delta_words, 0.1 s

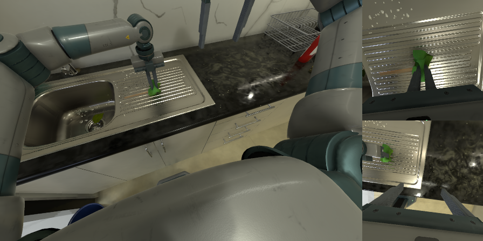R 136 216 470, 0 100 0, 94 0 34, 128. L -140 446 483, 0 100 0, 94 0 35, 12. Camera 461, 0 85 53, 100 0 0

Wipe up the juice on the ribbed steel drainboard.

R right 0 tipaway 0 L left 31 down 3 near 5 tipaway 0 close 6
